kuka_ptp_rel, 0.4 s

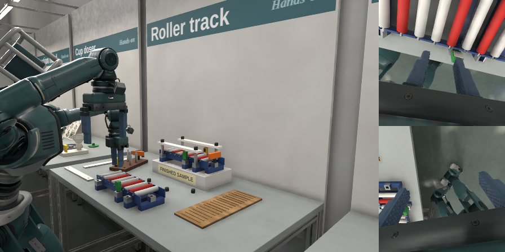R joints 141 69 -107 104 -64 115 -95, 358 -360 340, 0 0 -100, -73 -68 0, 110. L joints 105 25 -97 112 -78 85 -61, 371 44 155, 0 0 -100, 54 -84 0, 38. Torso joints 401. Base. Camera 415 -1147 468, 22 97 -13, 97 -22 1

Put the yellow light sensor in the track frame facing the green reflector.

L: PTP_REL {A1 1.20, A2 18.59, A3 -3.06, A4 9.18, A5 -1.81, A6 0.63, A7 -4.97}
L: GRIP(38.0)
